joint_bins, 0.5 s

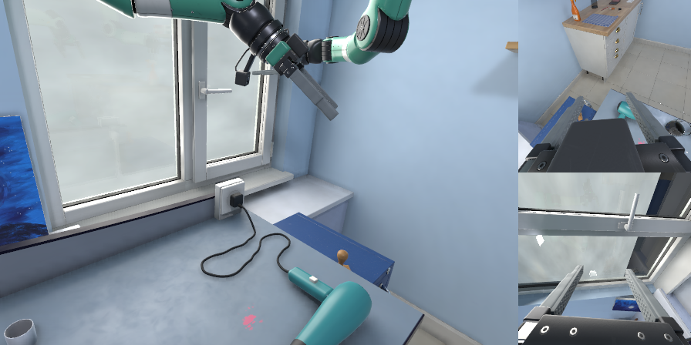R joints 3 2 86 -100 57 8, 421 -19 577, 59 80 -16, -15 -8 -98, 80. L joints -89 -37 128 29 -48 -39, -84 -45 508, -35 -68 -64, -89 46 0, 80. Torso joints 581. Base. Camera -570 211 587, 90 -25 -37, -24 -97 8

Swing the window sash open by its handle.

92 121 137 123 112 135 255 128 128 128 128 128 128 255 128 152 109 109
